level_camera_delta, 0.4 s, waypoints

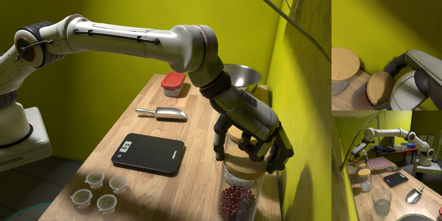R 182 416 489, 0 100 0, 96 0 -27, 91, tips 22 12 177, 33 125 178, 9 124 178, -14 61 80, -31 59 72. Camera 608, 0 51 86, 100 1 0

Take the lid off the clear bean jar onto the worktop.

R500491500500500500486t502536495i498482499m500484498r500500500l501500500
